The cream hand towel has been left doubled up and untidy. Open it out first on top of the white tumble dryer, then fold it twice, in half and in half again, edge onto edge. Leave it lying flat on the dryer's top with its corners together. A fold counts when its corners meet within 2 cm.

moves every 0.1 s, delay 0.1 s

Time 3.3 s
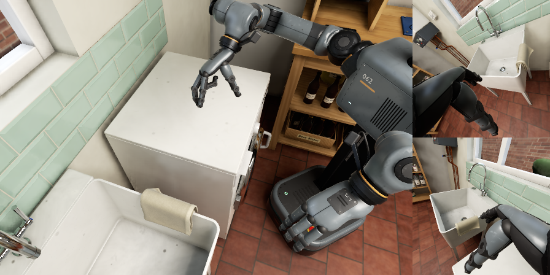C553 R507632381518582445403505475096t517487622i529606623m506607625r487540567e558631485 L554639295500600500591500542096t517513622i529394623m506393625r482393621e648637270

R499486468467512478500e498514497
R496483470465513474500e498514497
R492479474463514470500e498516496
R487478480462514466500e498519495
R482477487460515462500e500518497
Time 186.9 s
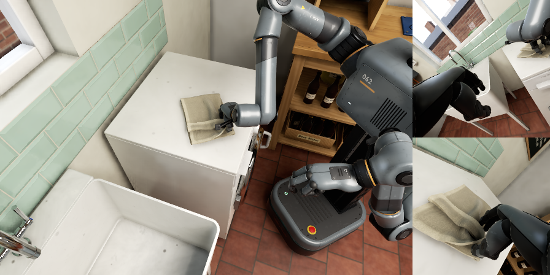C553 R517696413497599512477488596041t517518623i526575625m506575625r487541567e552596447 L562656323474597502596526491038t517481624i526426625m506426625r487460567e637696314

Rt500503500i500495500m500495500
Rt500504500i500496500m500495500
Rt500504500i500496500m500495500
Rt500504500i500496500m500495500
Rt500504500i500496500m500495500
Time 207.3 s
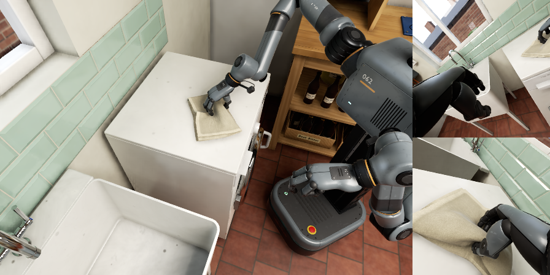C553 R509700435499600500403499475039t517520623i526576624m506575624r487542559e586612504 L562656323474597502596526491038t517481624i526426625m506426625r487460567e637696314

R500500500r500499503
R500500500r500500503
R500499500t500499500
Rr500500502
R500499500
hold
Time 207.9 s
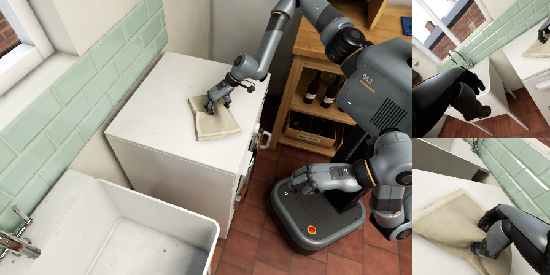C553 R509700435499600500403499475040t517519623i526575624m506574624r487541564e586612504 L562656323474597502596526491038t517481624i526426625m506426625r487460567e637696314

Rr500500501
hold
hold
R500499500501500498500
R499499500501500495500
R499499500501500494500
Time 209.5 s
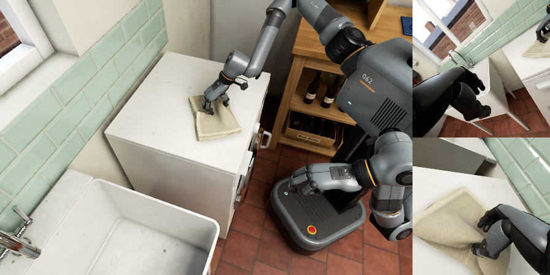C553 R509698435515599504404516475039t517518623i526575624m506574624r487541565e581611501 L562656323474597502596526491038t517481624i526426625m506426625r487460567e637696314

R503499501498500504500t500495501i500505501m500505501r500500501
R505499501499500503500t500486501i501514501m500515501
R505498501t500482500i502519500m500520500
R503499501500500501500t500485499m500516499
R502499500i501510499m500509500
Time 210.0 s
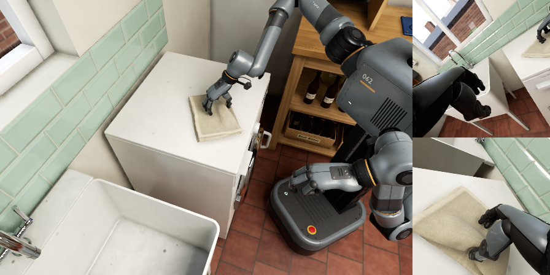C553 R511697436511599503404511475075t516501624i528593625m506592624r487541566e585612503 L562656323474597502596526491038t517481624i526426625m506426625r487460567e637696314

R503500501499500501500i500504499m500503500
R504500501
R504500501
R503500501500500501500i500499500
R503500500
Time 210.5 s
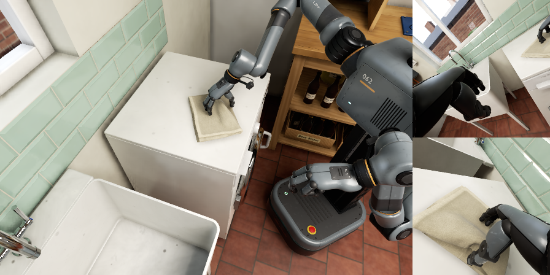C553 R512697436509600502404510475082t516498623i528597624m506596624r487541566e586612504 L562656323474597502596526491038t517481624i526426625m506426625r487460567e637696314

R503500500
R503500501500500501500
R503500501
R503500501
R502500501500500501500
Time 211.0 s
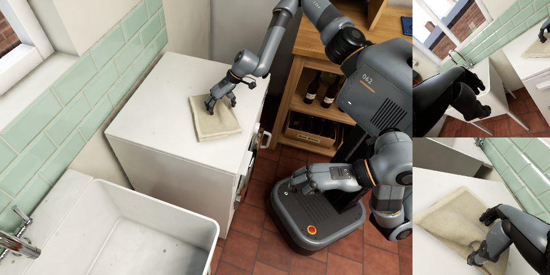C553 R514697436508600502403508475081t516498623i528596624m506596624r487541566e588612505 L562656323474597502596526491038t517481624i526426625m506426625r487460567e637696314

hold
hold
hold
R503495500499501504500t501507500i499493500m500495500
R505490500498501507500
R501491500498501506500t500507500i499493500m500495500
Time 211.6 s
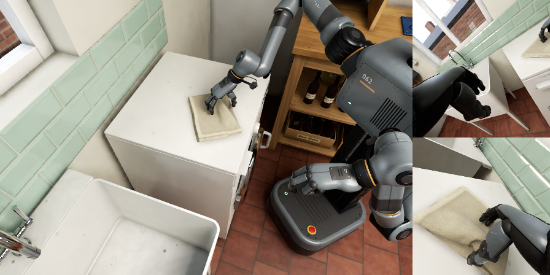C553 R514696437503600501403503476075t517501623i528592624m506593624r487541566e592613507 L562656323474597502596526491038t517481624i526426625m506426625r487460567e637696314

R496496499t500504500m500495500
R493499499499500501500t500507500i500496500m500497500
R492500498t500502500i500499500
R494501498m500499500
R496502499
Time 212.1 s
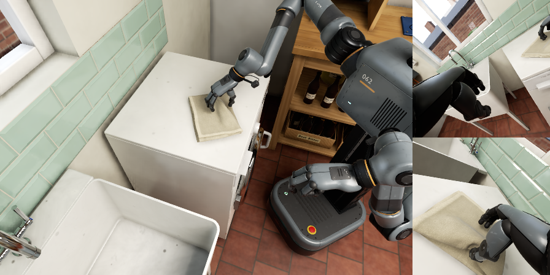C553 R512694436499600499403499476062t517509623i527586624m506588624r487541566e591612506 L562656323474597502596526491038t517481624i526426625m506426625r487460567e637696314

R495503499
R495504499
R495505499
R495505499
R496504499501500499500
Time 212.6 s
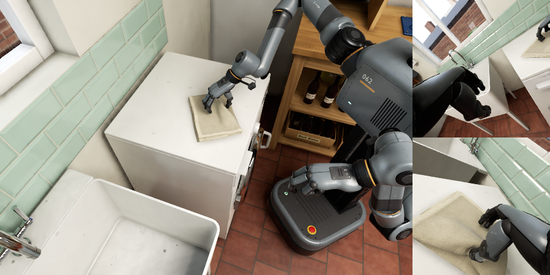C553 R509696435499600499403499476062t517508623i527586624m506587624r487541566e587612504 L562656323474597502596526491038t517481624i526426625m506426625r487460567e637696314

R497504499
R497503499
R498502499
hold
R500500500
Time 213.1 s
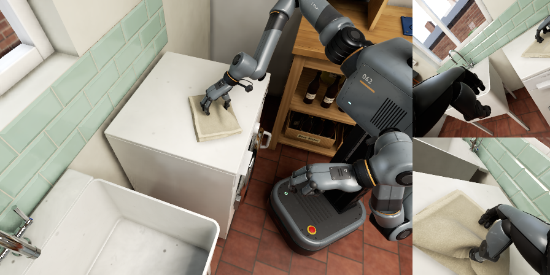C553 R508698435500600500403500476062t517508623i527586624m506587624r487541566e585612503 L562656323474597502596526491038t517481624i526426625m506426625r487460567e637696314

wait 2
R500502500
R500504500
hold
R500501500
hold
Rt500499500
Rt500499501i500500501
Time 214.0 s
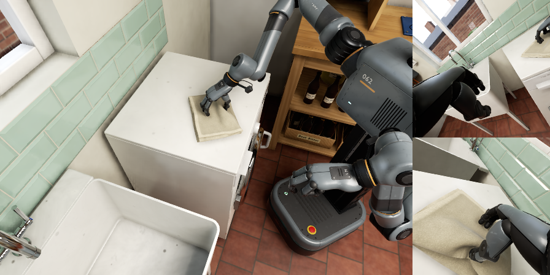C553 R508699435500600500403500476062t517508623i527586624m506587624r487541566e584612503 L562656323474597502596526491038t517481624i526426625m506426625r487460567e637696314

R500501500500500498500
R499502500501500496500
Rm500499501
Rt500502500m500498500
R500501500500500499500t500508500i500498500m500496500r500500498
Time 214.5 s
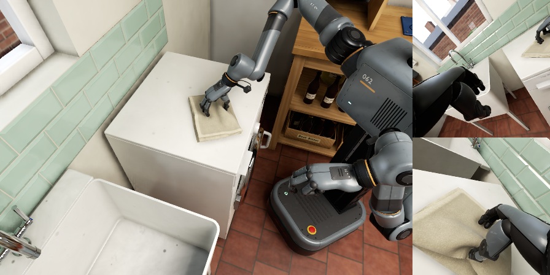C553 R507699435503600501403503476063t517507624i527586625m506586625r487541566e583612503 L562656323474597502596526491038t517481624i526426625m506426625r487460567e637696314

Rt501513499i500495499m500494499r500500497
Rt501512499i500494499m500494499
Ri500494499m500494499r500500497
Ri500495500m500494500r500500497
Rt499501500
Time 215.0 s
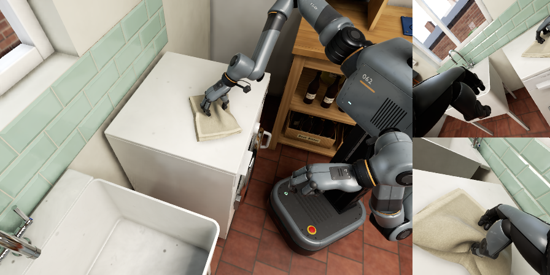C553 R507699435504600501403504476044t518519623i527580624m506580624r487541562e583612502 L562656323474597502596526491038t517481624i526426625m506426625r487460567e637696314

Ri500497500r500501497
Rm500498500r500501499
Ri500498500m500498500
Rt499496500i500503500m500503500r500500502
Rt497481500i501509501m500510501
hold
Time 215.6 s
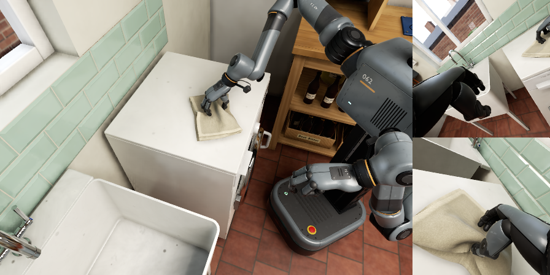C553 R507700435504600501403504476045t516517623i526579624m506578624r487542561e583612502 L562656323474597502596526491038t517481624i526426625m506426625r487460567e637696314

hold
hold
hold
hold
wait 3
R500502501499500503500
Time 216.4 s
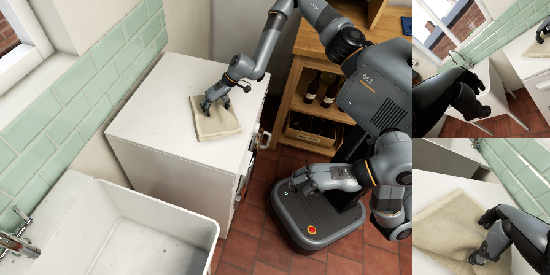C553 R508699435504600501403504476068t514500623i527585625m506585625r487542561e583612502 L562656323474597502596526491038t517481624i526426625m506426625r487460567e637696314

R501503501499500506500
R501502500499500504500
hold
hold
Rt499494500
hold
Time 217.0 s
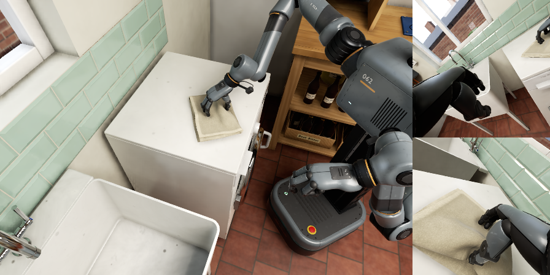C553 R508700435498600499403498476068t514500623i527585625m506585625r487542561e585612503 L562656323474597502596526491038t517481624i526426625m506426625r487460567e637696314

Rt499493500
Rt500495499
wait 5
R499495500
R499490500
R500487500
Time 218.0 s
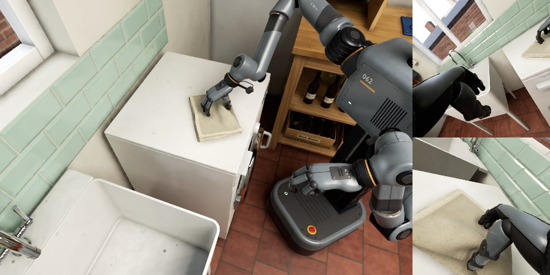C553 R508699435498600499403498476078t513491623i527585625m506585625r487542561e585612503 L562656323474597502596526491038t517481624i526426625m506426625r487460567e637696314

R501484500
R501482500
R502480499
R504473498
R505465498
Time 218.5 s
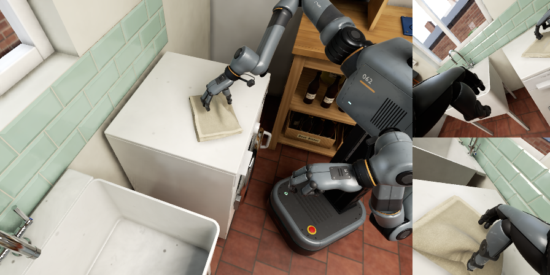C553 R508689435498600499403498476078t513491623i527586625m506586625r487542561e591612506 L562656323474597502596526491038t517481624i526426625m506426625r487460567e637696314

R507460497501500499500
R508456497
R507455497
R507456497500500499500
R507460497e502504501
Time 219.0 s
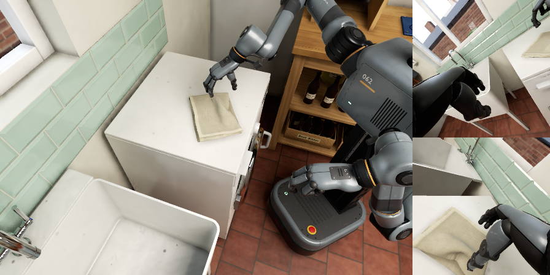C553 R512668433499600500403499476078t513491623i527586625m506586625r487542561e596612508 L562656323474597502596526491038t517481624i526426625m506426625r487460567e637696314

R506465497
R504473498501500499500
R503482499
R501491499
R500497500
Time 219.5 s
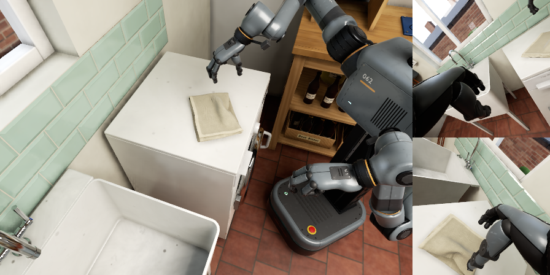C553 R515651432500600500403500476078t513491623i527586625m506586625r487542561e597613508 L562656323474597502596526491038t517481624i526426625m506426625r487460567e637696314

hold
hold
L499502507501501501500e495505516
L497505515501503502500e492510533
L495508526501504503500e495512547
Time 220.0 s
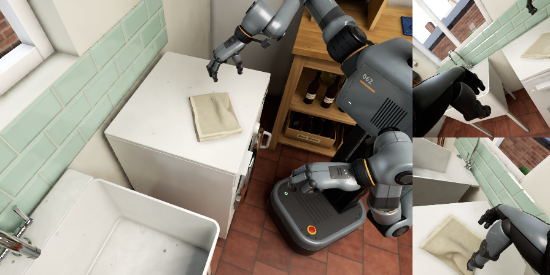C553 R515651432500600500403500476078t513491623i527586625m506586625r487542561e597613508 L562657325473596503596527490038t517481624i526426625m506426625r487460567e636697316

L493511535501505504500e502512549
L492513542501506506500e513511541
L492514545502507506500e522511521
L492515548502508506500e526509496
L491516548502508507500e525505476
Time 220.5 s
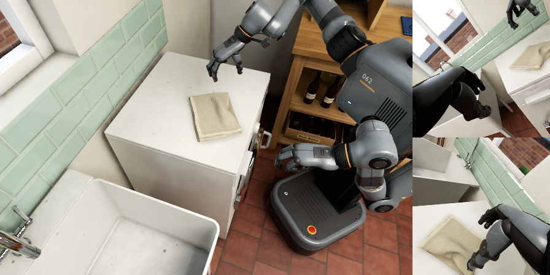C553 R515651432500600500403500476078t513491623i527586625m506586625r487542561e597613508 L557663347465593509591536480038t517481624i526426625m506426625r487460567e640703337

L491516548503507507500e520501467
L491517549503508506500e513497468
L491517548503508506500e508498485
L490517548503508507500e504499493
L491516549503508507500e499499494
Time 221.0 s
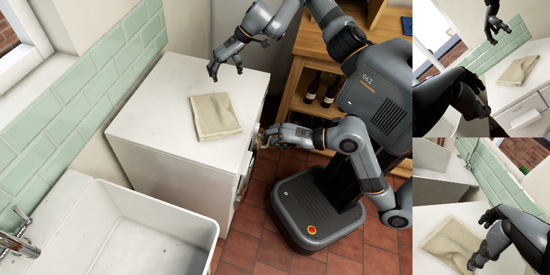C553 R515651432500600500403500476078t513491623i527586625m506586625r487542561e597613508 L552672373456588518583547470038t517481624i526426625m506426625r487460567e648703325

L491516547502507506500e496499499
L490516545502507506500e492497498
L490516541503507506500e492498500
L490517532503505506500e496500501
L489518523503503506500e498499497
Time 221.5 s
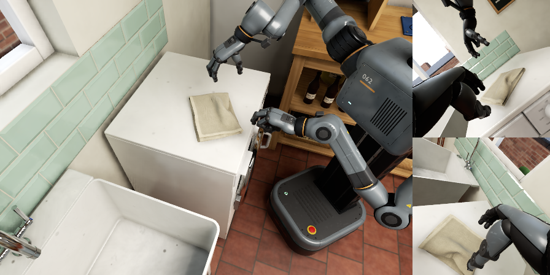C553 R515651432500600500403500476078t513491623i527586625m506586625r487542561e597613508 L547681398449582527572557461038t517480624i526426625m506426625r487460567e645703324

L488520515503502506500e503500499
L487522509504501506500e509504507
L488521507504500506500e511506512
L489520507503500505500
L490515506502500504500
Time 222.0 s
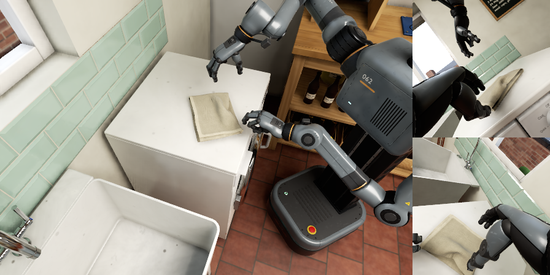C553 R515651432500600500403500476078t513491623i527586625m506586625r487542561e597613508 L539693406441573533564568464038t517481624i526426625m506426625r487460567e648704328

L492511504
L493508503
L494506503
L496504502
hold
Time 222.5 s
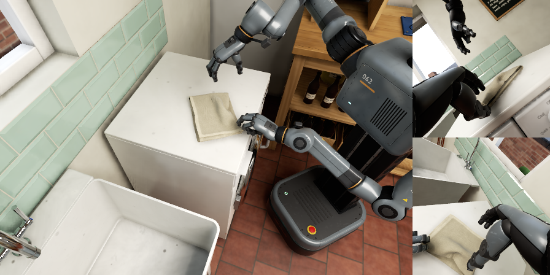C553 R515651432500600500403500476078t513491623i527586625m506586625r487542561e597613508 L536697408440572534563569464038t517481624i526426625m506426625r487460567e648705332

hold
hold
L498501500
L496502500
L494501501
L494501501
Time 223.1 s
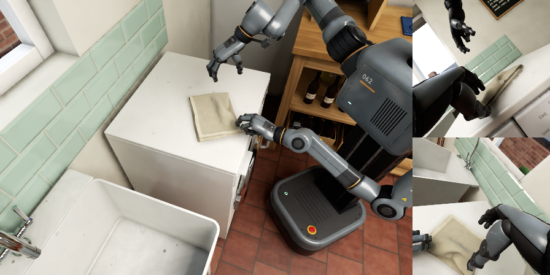C553 R515651432500600500403500476078t513491623i527586625m506586625r487542561e597613508 L534698408440572534563569464038t517481624i526426625m506426625r487460567e648705332

L496501502
L497500502
L498499501
L499499500
L500497500
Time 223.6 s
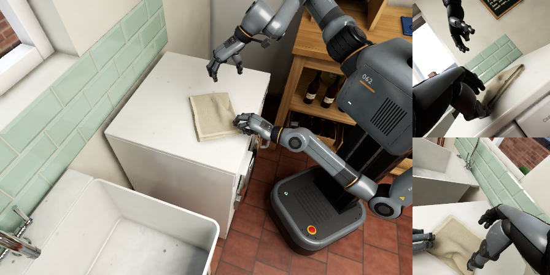C553 R515651432500600500403500476078t513491623i527586625m506586625r487542561e597613508 L532698409440572534563569464038t517481624i526426625m506426625r487460567e646704333

L499495500
L499495501
L499495501
L499495501
L498496501
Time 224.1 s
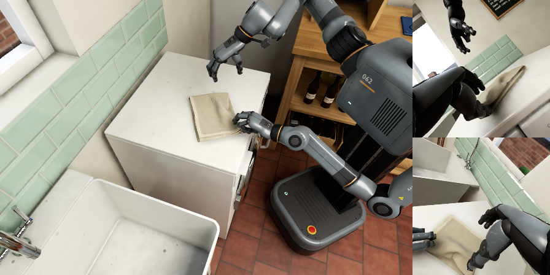C553 R515651432500600500403500476078t513491623i527586625m506586625r487542561e597613508 L532695409440572534563569464038t517481624i526426625m506426625r487460567e644704333

hold
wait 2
L499499500
L497498502
L495498503
L495500502
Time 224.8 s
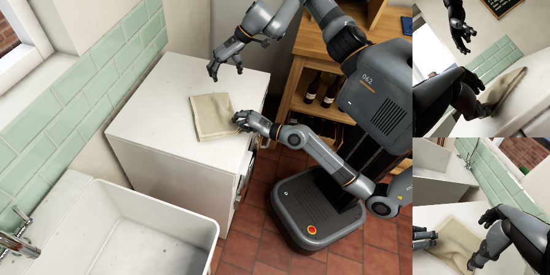C553 R515651432500600500403500476078t513491623i527586625m506586625r487542561e597613508 L531694410440572534563569464038t517481624i526426625m506426625r487460567e643703334

L496501502
L497500502
L497500502
L497501501
hold
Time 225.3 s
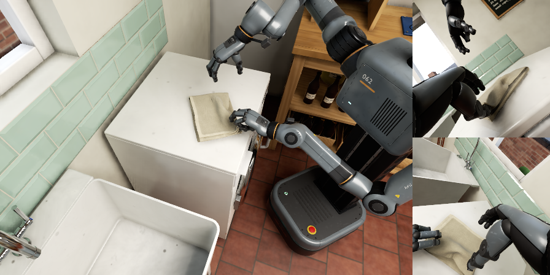C553 R515651432500600500403500476078t513491623i527586625m506586625r487542561e597613508 L528694411440572534563569464038t517481624i526426625m506426625r487460567e641703335

hold
L500500500
hold
L500500500500500499500
L498500501498500495500
L497501502495500490500
L496502503493500488500e470485486
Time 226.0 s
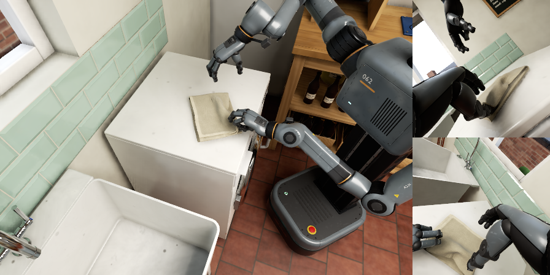C553 R515651432500600500403500476078t513491623i527586625m506586625r487542561e597613508 L528695411442574533565567464038t517481624i526426625m506426625r487460567e639702335

L496502503493501488500e466481482
L496502502493501489500e467479483
L497501502494500490500e470478486
L497501502495500491500e475480491
L497500502496500492500e480483495
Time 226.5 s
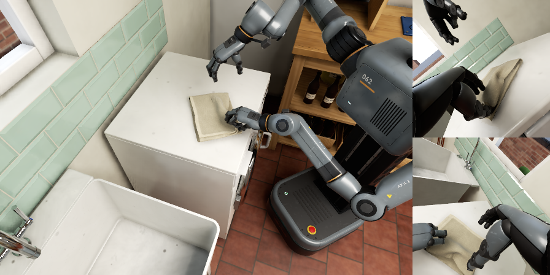C553 R515651432500600500403500476078t513491623i527586625m506586625r487542561e597613508 L526696412461589522578545456038t517481624i526426625m506426625r487460567e620690326

L499501501498500495500
hold
hold
L500499500
hold
hold
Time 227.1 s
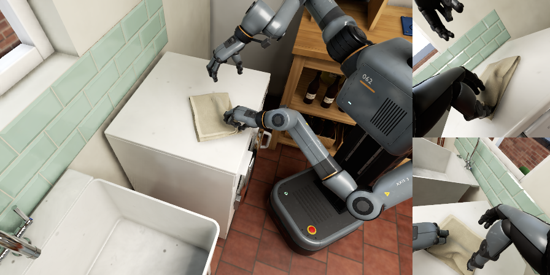C553 R515651432500600500403500476078t513491623i527586625m506586625r487542561e597613508 L526697412466592520580539455038t517481624i526426625m506426625r487460567e617688326

L501500500499500499500t500496500i500505500m500505500e496495497
L501501500498500497500e492491494
L501502499498500497500t500495500i500505500m500505500e491490494
L501502498498500497500t500495500i500505500m500505500e492491494
L502502499498500497500t500495500i500505500m500505500
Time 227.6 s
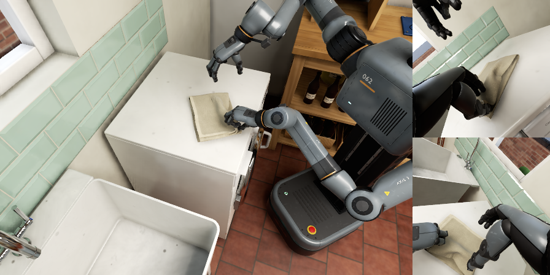C553 R515651432500600500403500476078t513491623i527586625m506586625r487542561e597613508 L526697412469594517581535454028t517476624i525432625m506432625r487460567e614685324

L502501500498500496500t500495500i500505500m500505500
L501501499498500496500t500495500i500505500m500505500
L501501499499500497500t500495500i500505500m500505500
L502501499498500497500t500495500i500505500m500505500
L502501500498500497500t500495500i499505500m500505500
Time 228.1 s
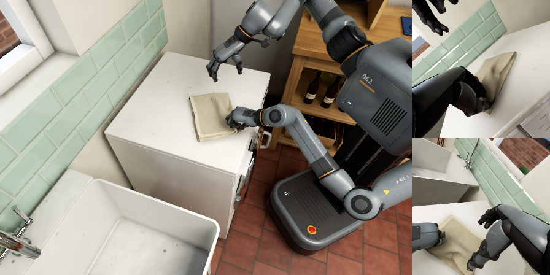C553 R515651432500600500403500476078t513491623i527586625m506586625r487542561e597613508 L527698412476596514584528453012t517469624i525440625m506440625r487460567e612682323

L501501500t500494500i499505500m500506500
L501501499t500494500i499506500m500506500
L501500499t500494500i499506500m500506500
Lt500493499i499507499m500507499
Li499507498m500507499
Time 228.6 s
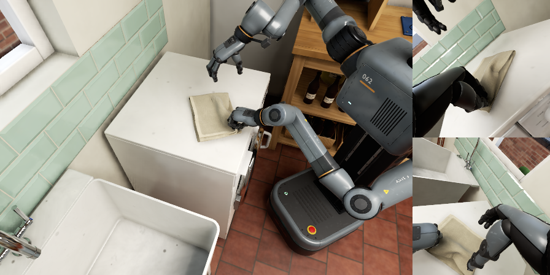C553 R515651432500600500403500476078t513491623i527586625m506586625r487542561e597613508 L528699411477597513584526453001t517464625i524446626m506446626r487460567e611682323

Lt500491497m500505497r500500499
Lt501486496i499507498m500506497r500500497
Lt501482495i499509497m500507496
Lr500500497
Lr500500497
L500499500m500508496r500500497
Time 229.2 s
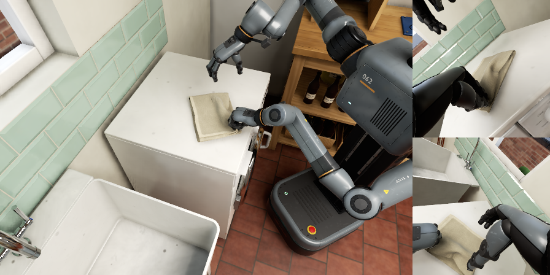C553 R515651432500600500403500476078t513491623i527586625m506586625r487542561e597613508 L528699411477597513584526453000t517464625i524448625m506448626r487460564e611682323

L501495499502500504500r500500497
L503490497505500509500r500500497
L503487496506500511500
L502485496506500511500r500499498
L500484497506500511500r500499498
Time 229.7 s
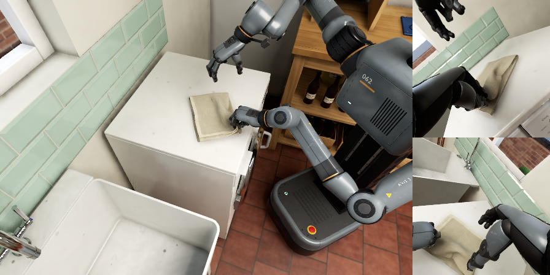C553 R515651432500600500403500476078t513491623i527586625m506586625r487542561e597613508 L528695411467593518581537454000t517463625i524448625m506448626r487460559e615685321

L498485497506500510500
L496484498506500509500r500499499
L494484499505500509500
L493484501504500508500r500498499
L492486501503500506500
